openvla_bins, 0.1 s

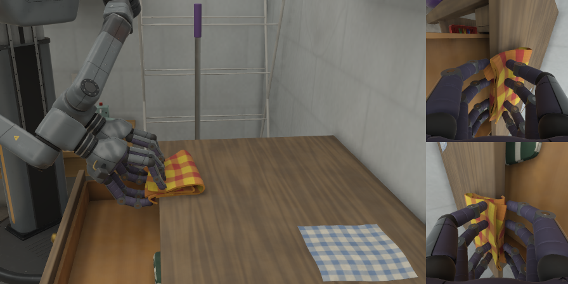R -148 115 1112, 77 55 33, -63 74 22, 35, tips 22 -27 176, 22 27 176, -22 26 176, -22 -29 176. L -162 70 1219, 73 59 34, 67 -71 -20, 30, tips 22 26 176, 22 -23 176, -22 -23 175, -22 25 176. Camera 1314, 1 -93 -38

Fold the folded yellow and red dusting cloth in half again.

128 128 128 128 128 128 93 128 125 128 128 131 128 128 131 128 128 125 128 127 129 128 128 128 128 93 128 132 128 128 124 128 128 124 128 128 132 128
